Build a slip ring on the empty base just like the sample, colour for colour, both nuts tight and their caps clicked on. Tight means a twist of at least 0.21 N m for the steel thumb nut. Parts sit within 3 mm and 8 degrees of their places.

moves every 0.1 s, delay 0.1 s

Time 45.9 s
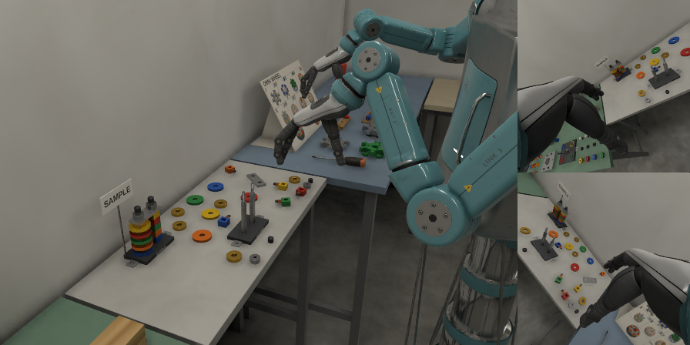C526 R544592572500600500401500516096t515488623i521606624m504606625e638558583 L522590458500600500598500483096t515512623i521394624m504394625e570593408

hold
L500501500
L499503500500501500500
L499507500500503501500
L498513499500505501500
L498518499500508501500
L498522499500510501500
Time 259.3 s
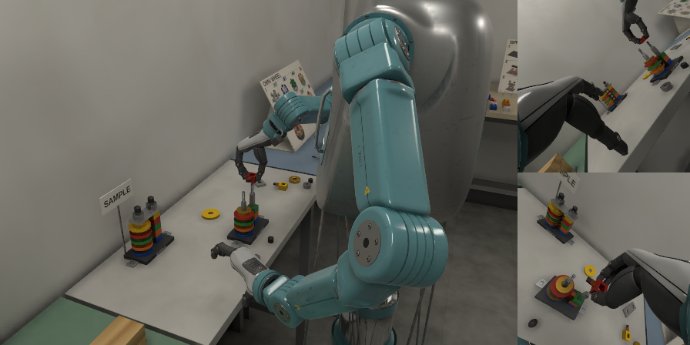C526 R491634528500600500410500544022t515527624i522562626m504564625e555598576 L482654446459577549549564441096t515512623i521394624m504394625e539580368

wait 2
R500501500t503511498
R500503500499501500500
R500504500
R500504500500501500500
R500505500
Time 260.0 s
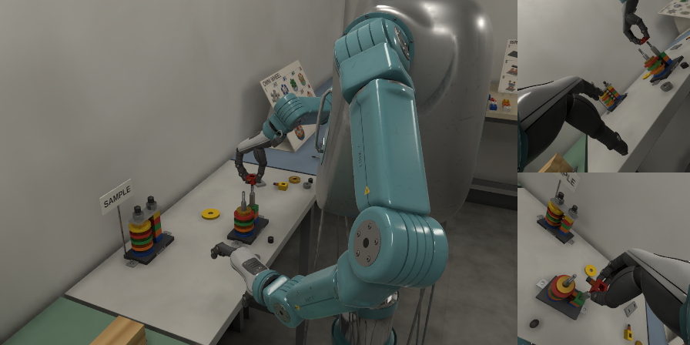C526 R491635527500600499411500545022t516527625i522562626m504564625e556599576 L482654446459577549549564441096t515512623i521394624m504394625e539580368

R500506500
R500506501
R500505501
R500505500t501512497
R500505500
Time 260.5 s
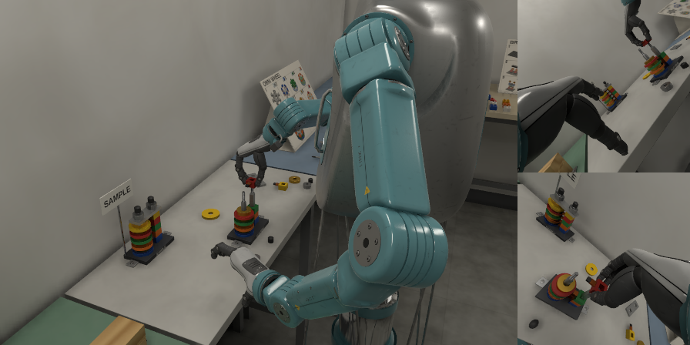C526 R491638528500600500411500545022t516527625i522562626m504564625e557599576 L482654446459577549549564441096t515512623i521394624m504394625e539580368

R500505500
R500505500
R500506500
R500505500
R500505500
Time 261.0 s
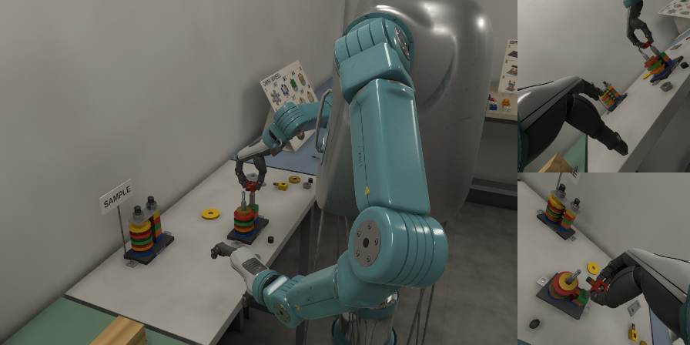C526 R491641528500600499411500545022t516527625i522562626m504564625e558599575 L482654446459577549549564441096t515512623i521394624m504394625e539580368

R500505500
R500505500
R500505499
R501505500
R501506500
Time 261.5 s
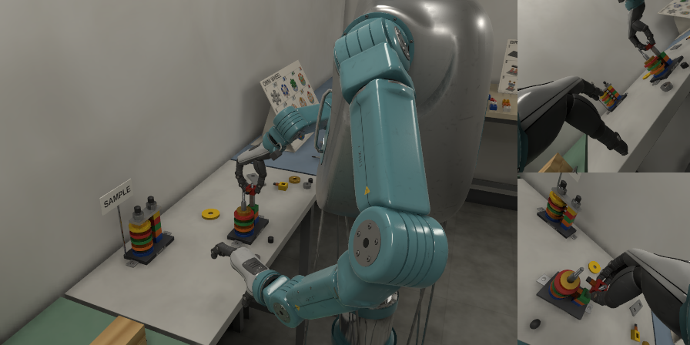C526 R491643528500600499411500545022t516527625i522562626m504564625e558600575 L482654446459577549549564441096t515512623i521394624m504394625e539580368

R500506500
R499506500
R499506500e499499501
R500506500
R499506500
